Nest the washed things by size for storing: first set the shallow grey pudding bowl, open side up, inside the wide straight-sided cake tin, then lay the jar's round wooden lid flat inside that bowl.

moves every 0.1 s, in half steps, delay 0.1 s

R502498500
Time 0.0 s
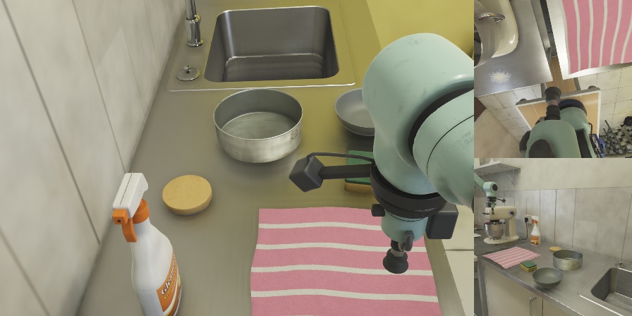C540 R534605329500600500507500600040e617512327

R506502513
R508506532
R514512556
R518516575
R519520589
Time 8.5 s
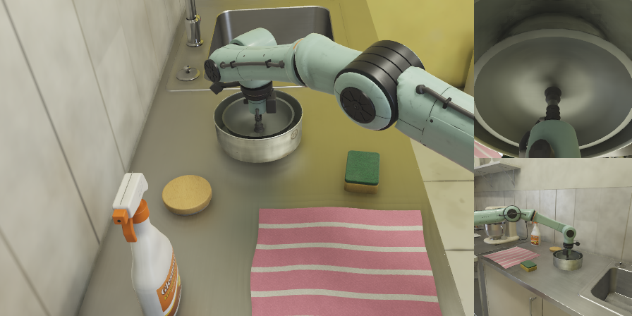C540 R501674479500600500507500600000e545599401

R502506498
hold
R502498500
R502498498
hold
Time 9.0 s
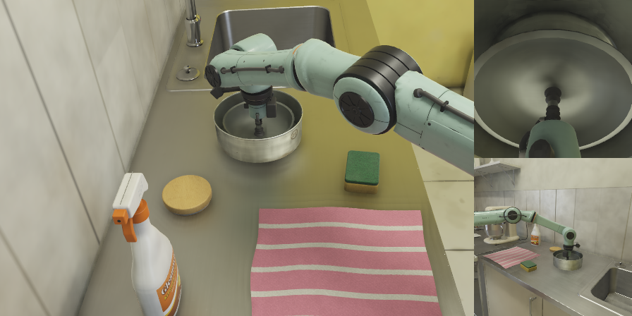C540 R501677480500600500507500600040e545601401

hold
hold
hold
R502474498
R501448496
R496422491
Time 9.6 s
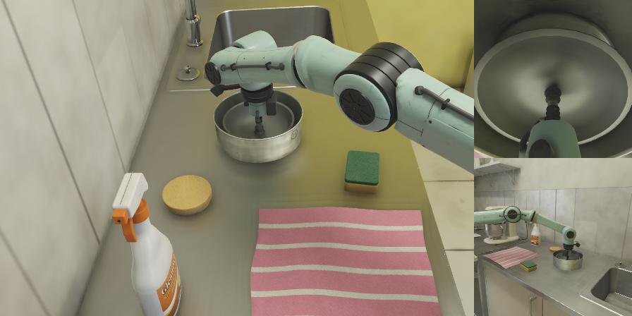C540 R501673480500600500507500600040e545600401

R487412481
R472420458
R454440434
R442464419
R437484416
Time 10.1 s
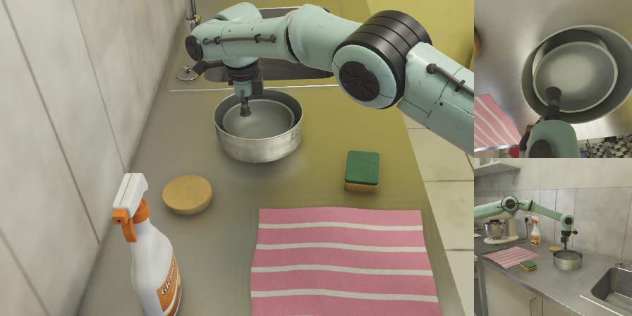C540 R493655469500600500507500600040e543584393

R434494412
R434496412
R436498412
R438504412e466500444
R439510417
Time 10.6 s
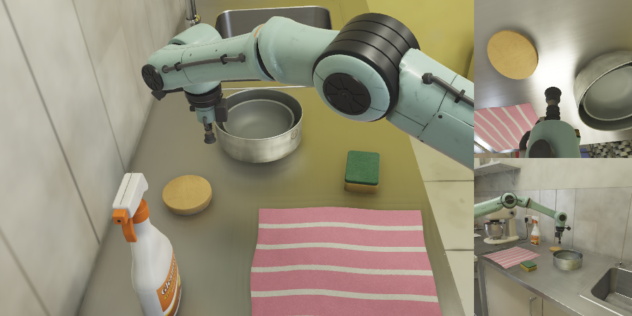C540 R474654445500600500507500600040e534578379

R444520424
R462530446
R480532468
R492520486
hold
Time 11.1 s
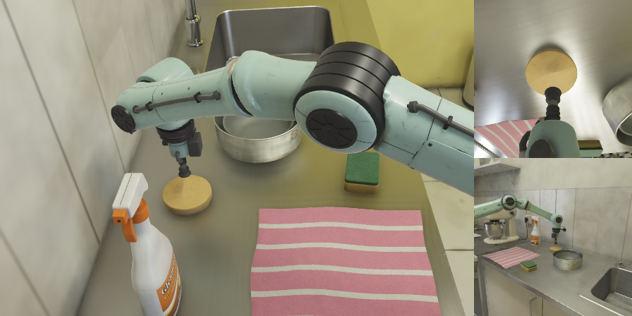C540 R463662431500600500507500600040e528582369

hold
R502496498
R502500498500500500460
R500514498
R500530498
R500536498
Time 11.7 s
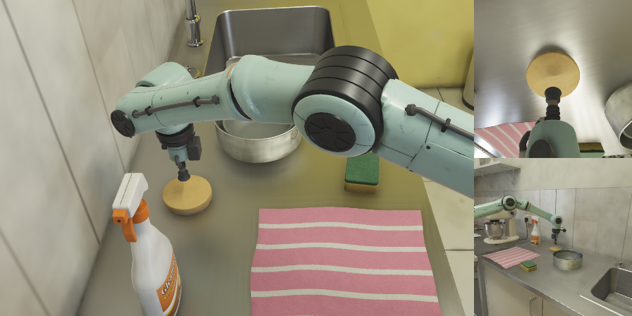C540 R463664430500600500507500600040e527584369

R502536498
R502528498
R502516498
hold
R502498498
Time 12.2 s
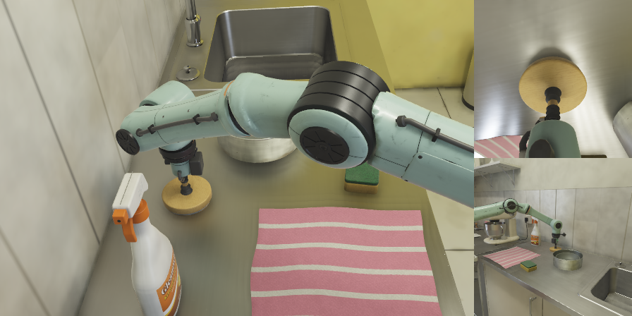C540 R463672430500600500507500600000e526588370

R502486498
R502466500
R504440503
R509422508
R520420522
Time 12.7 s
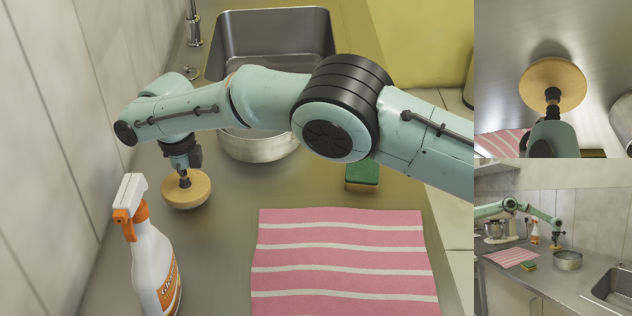C540 R463665431500600500507500600000e527585370

R530428536
R533452541
R530478536
R520492522
hold
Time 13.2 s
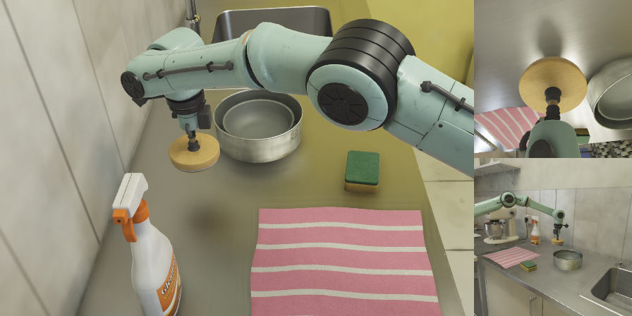C540 R470651439500600500507500600000e532577374

hold
hold
hold
R515496517
R532496537
R548498558
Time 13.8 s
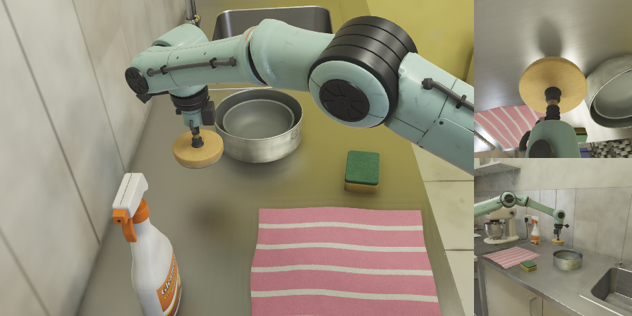C540 R472650442500600500507500600000e533577375

R557498572
R565498582
R569498585
R569506585
R565518582
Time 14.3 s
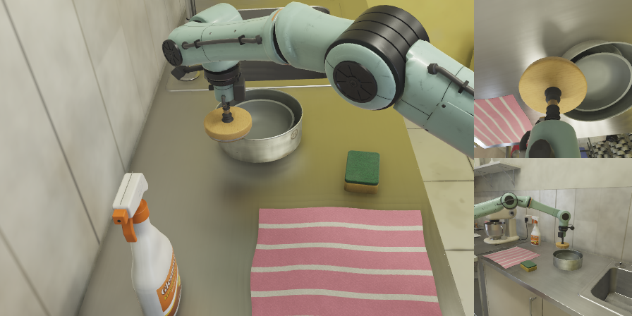C540 R487651462500600499507501600000e540580388

R559538573
R548558558
R528566532
R512560511
R504542501502500500500
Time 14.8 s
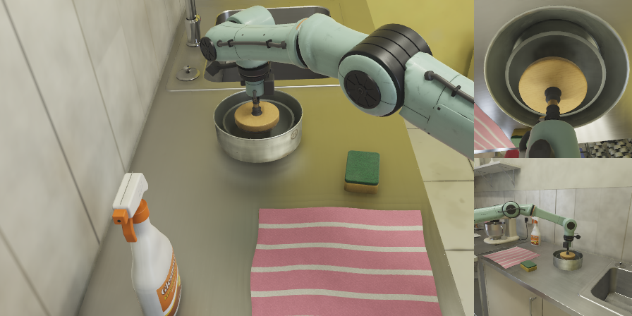C540 R500663479500600499507501600000e546593400

R502524500502500500530
R500510498
hold
R500498498
hold
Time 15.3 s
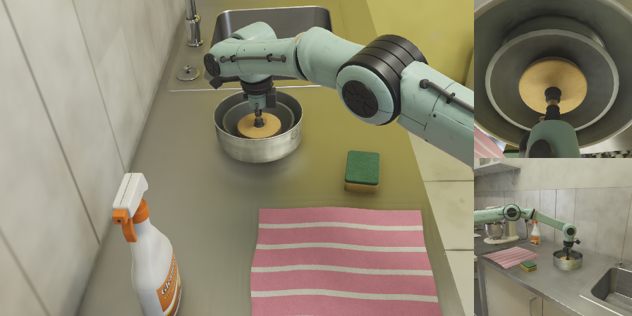C540 R501670480500600500507500600040e546597401

hold
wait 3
R502474498
R503450496
R506426491e500458488
R511410484
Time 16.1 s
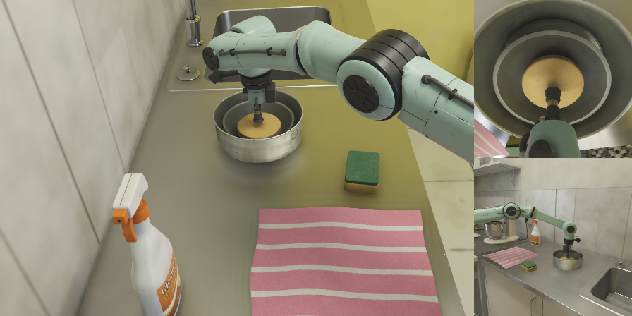C540 R501665480500600500507500600040e546593400

R522402472
R532406459
R538416450
R541426447
R536442452
